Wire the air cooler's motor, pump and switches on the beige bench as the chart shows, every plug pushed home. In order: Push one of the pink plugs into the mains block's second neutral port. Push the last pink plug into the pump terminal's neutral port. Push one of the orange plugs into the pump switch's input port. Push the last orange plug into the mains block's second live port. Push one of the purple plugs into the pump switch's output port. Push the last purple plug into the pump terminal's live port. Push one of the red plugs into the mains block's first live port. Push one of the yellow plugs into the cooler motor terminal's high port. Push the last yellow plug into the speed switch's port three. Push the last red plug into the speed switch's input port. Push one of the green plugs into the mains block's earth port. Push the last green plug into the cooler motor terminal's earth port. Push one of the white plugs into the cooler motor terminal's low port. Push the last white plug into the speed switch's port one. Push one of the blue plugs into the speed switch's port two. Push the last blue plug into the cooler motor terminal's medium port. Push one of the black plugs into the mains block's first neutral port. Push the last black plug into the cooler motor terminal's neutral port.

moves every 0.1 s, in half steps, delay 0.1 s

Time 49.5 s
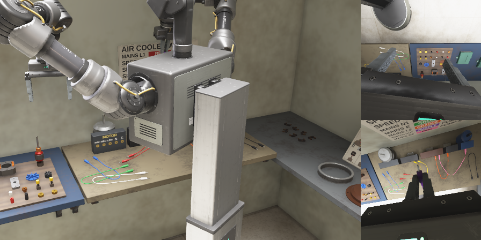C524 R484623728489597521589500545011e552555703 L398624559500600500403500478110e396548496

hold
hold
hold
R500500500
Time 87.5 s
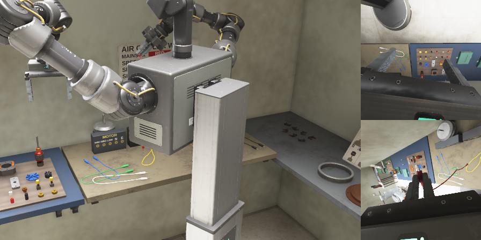C524 R456621701431572493567567533011e561589718 L398624559500600500403500478110e396548496

hold
hold
R502500499
R506500498
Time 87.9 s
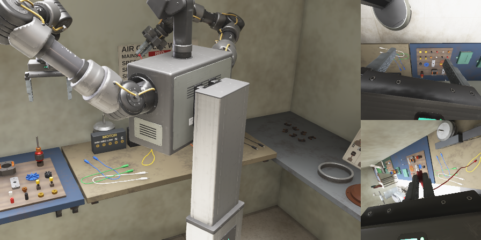C524 R456621701431572493567567533011e561589718 L398624559500600500403500478110e396548496

R516500499
R529500500e531502492
R548500500
R565500498
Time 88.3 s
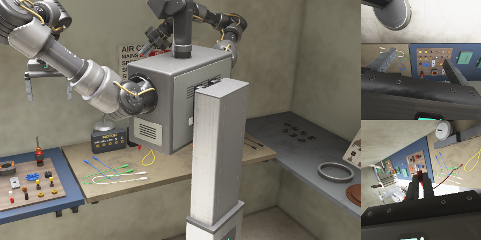C524 R462621701431572493567567533011e567590716 L397624559500600500402500478110e396548496

R583502496
R594504498
R600512497
R600524497
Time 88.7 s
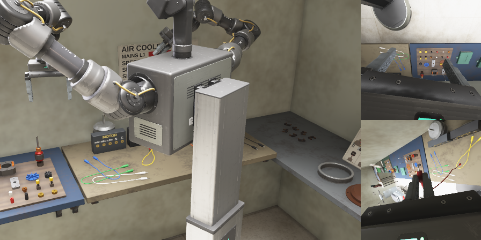C524 R481622700431572493566567533011e584599711 L398624559500600500402500478110e396548496

R592550498
R580574498
R561580499
R543576501
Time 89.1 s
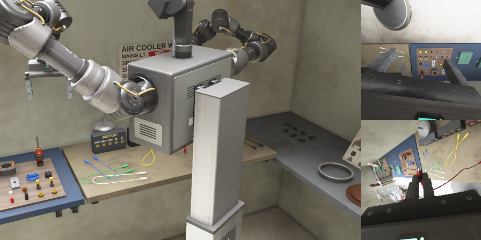C524 R497635700431572493566567533011e600612701 L398624559500600500403500478110e396548496

R528570506502502496500e529532474
R517572511506502491500e511522488
R511588524511504483500
R507610536516504477500
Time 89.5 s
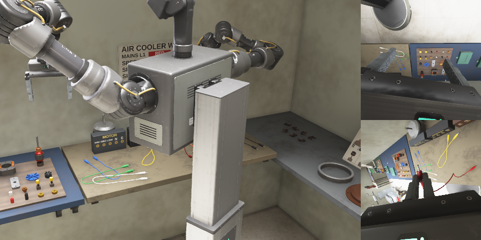C524 R501651703435576497571562535011e604617697 L398624559500600500403500478110e396548496

R508626545519504474500
R508634549520504473500
R508638549521504474500
R506640546523504473500
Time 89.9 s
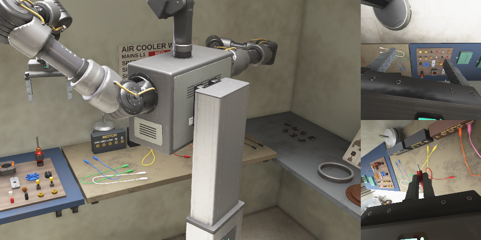C524 R503679713450586509581542541011e598613703 L398624559500600500403500478110e396548496

R507638543523504473500
R507640541523504473500
R506644542523504473500e397510557
R506644542521502474500
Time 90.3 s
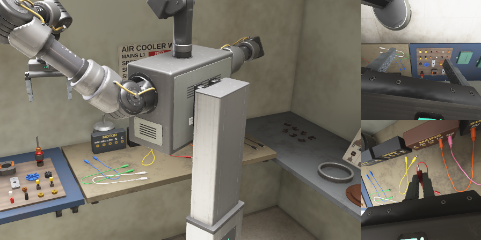C524 R504708721468592524588519543011e580613713 L398624559500600500403500478110e396548496

R504628540521500477500e398544538
R504612528517500482500e423560521
R503576515511500488500e448554508
R500542507507500493500e470530505
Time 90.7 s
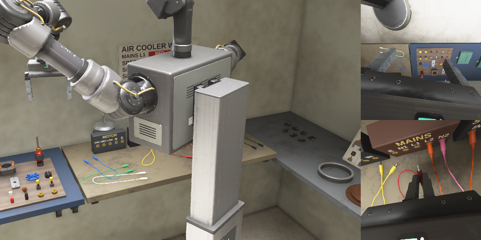C524 R505731728481592535589501545011e564623719 L397624559500600500402500478110e396548496

R499514503
hold
hold
hold
hold
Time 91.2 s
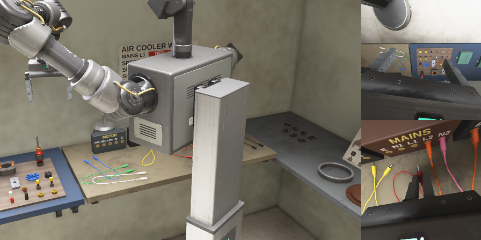C524 R505733728482591537589500545011e562624719 L398624559500600500402500478110e396548496

R498504504494502499500
R495508508488502496500
R491512515483500492500
R486516523479500490500
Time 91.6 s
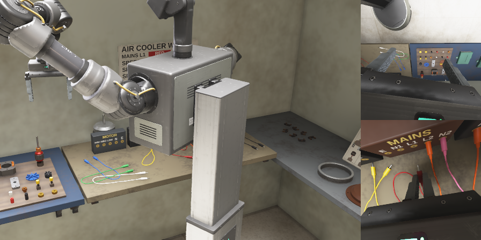C524 R504735730485594530590500544011e559624719 L398624559500600500403500478110e396548496

R485514529481500489500
R485510529485500491500
R487504525491500497500
R491502520496500498500
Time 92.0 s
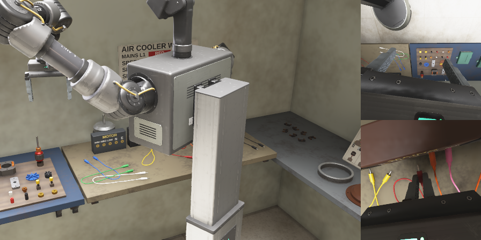C524 R501737735491598519590500544011e552625721 L397624559500600500403500478110e396548496

R494500516
R494500516
R494500516
R491500515
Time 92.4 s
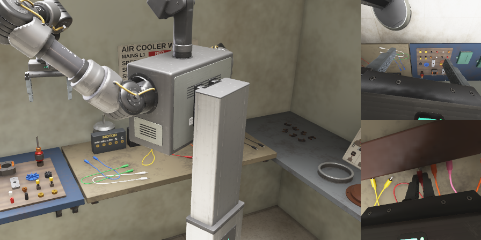C524 R500737739491598518590500544011e550625721 L398624559500600500402500478110e396548496

R491500520
R491502523
R491502523
R489502524
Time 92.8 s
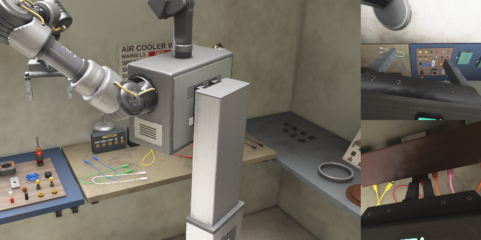C524 R498737741492598518590500545011e548625721 L398624558500600500402500478110e396548496

R491502520
R494500516
R499500506
R502502496
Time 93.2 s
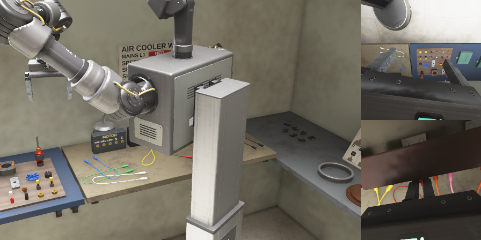C524 R498737741492598517590500544011e547625721 L398624559500600500402500478110e396548496

R503500493
R503500493
hold
hold
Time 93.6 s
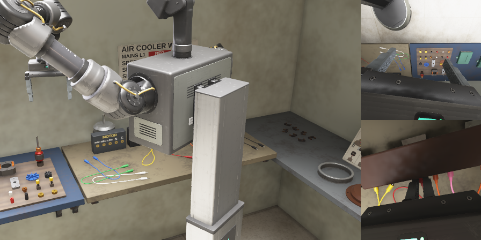C524 R498737741491598519590500544011e548625721 L398624559500600500403500478110e396548496

R501500494498500501514
R501500494498500501510
hold
hold
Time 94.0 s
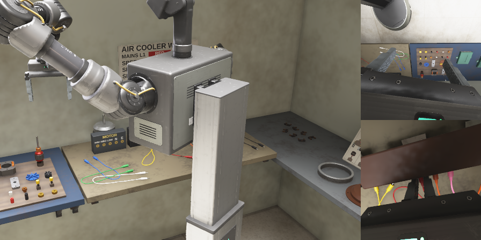C524 R499737741491598519590500544024e549625721 L398624559500600500403500478110e396548496

hold
hold
R502494499
R503482498
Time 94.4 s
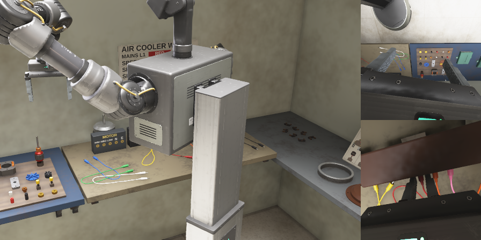C524 R499737740491598518590500544021e549625721 L398624559500600500402500478110e396548496

R503470491
R504460481
R488464467500502500505e499478503
R459482455500504500500
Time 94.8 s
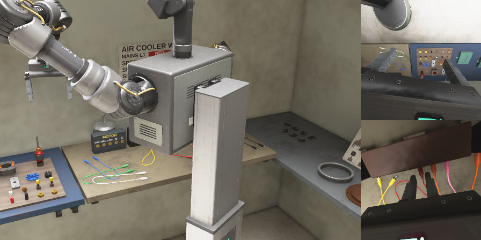C524 R499730737490598519590500543021e552621721 L398624559500600500402500478110e396548496

R422494446499510498500
R394502440499518498500
R384502442500524500500
R391502446502524499500
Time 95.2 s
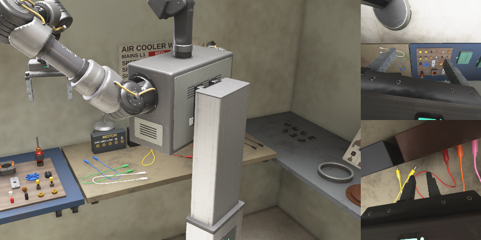C524 R479730725493598519594500533026e532624721 L398624559500600500403500478110e396548496

R418500458500520500500e399512484
R452500474500512500500
R480498491500506500500
R494500499
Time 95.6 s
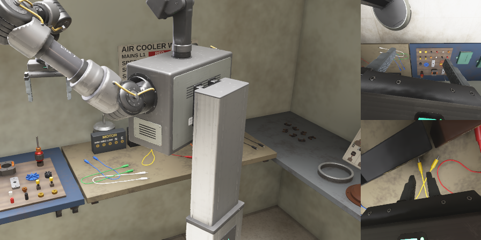C524 R467730718495598520597500523026e518625719 L397624559500600500402500478110e396548496

hold
hold
hold
R499512503
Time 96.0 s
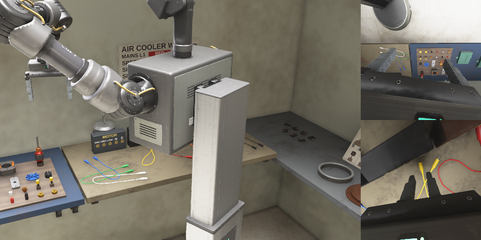C524 R467730719495598520597500523026e518625719 L398624559500600500402500478110e396548496

R499526510
R498546516500498500500
R496560517
R497564509
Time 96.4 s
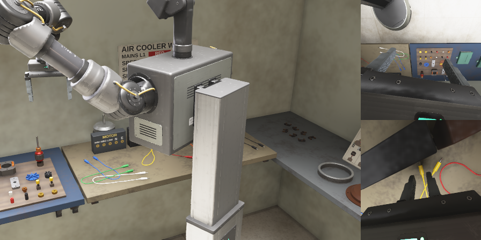C524 R467738721496598520597500524026e516631717 L398624559500600500403500478110e396548496

R497554502
R500534500
R502518499501500502482
hold
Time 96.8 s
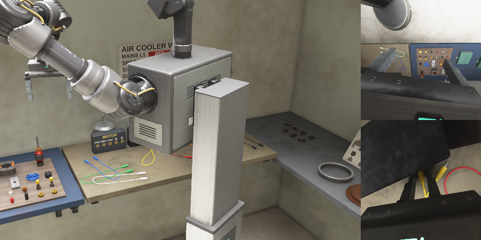C524 R466747722495598520597500524022e515636715 L398624559500600500403500478110e396548496

R500502500500500500500
hold
R501500497
R502498489500500500496
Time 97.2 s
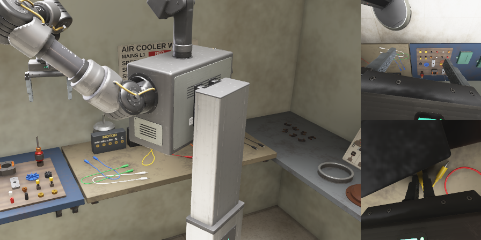C524 R467747721495598520597500524011e515637715 L398624559500600500403500478110e396548496

R506498477
R509496470
R508494471
R505488482
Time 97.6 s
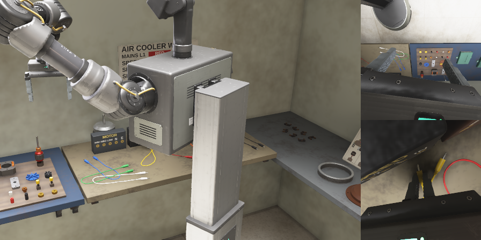C524 R468746716495598520597500524011e516637715 L398624559500600500403500478110e396548496

R502478492e502480506
R494452494
R482430488500498500500
R458432475503496501500
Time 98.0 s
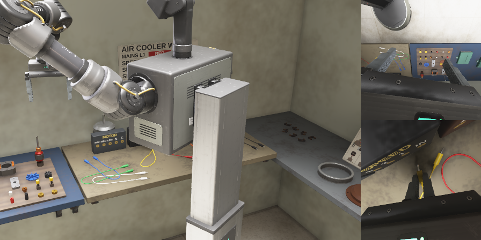C524 R467737714495598520597500524011e516631717 L398624559500600500403500478110e396548496

R429448460506494501500
R406470447510490501500
R390488438511488502500e390502455
R388502434512488504500e385512441
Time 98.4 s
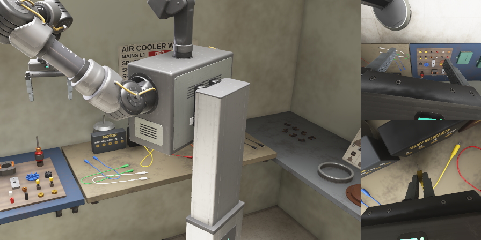C524 R449730704492596525595500530011e499628711 L398624559500600500403500478110e396548496

R385504434512488504500e390514433
R387506432512486504500e396518424
R390508433512486504500e405520419
R399512439510488505500e416518418
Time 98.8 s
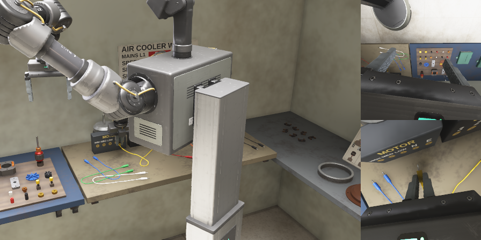C524 R426731690487594533592499539011e477632695 L398624559500600500403500478110e396548496

R411512451510490505500
R439510468508492505500 L500500500
R469506485
hold
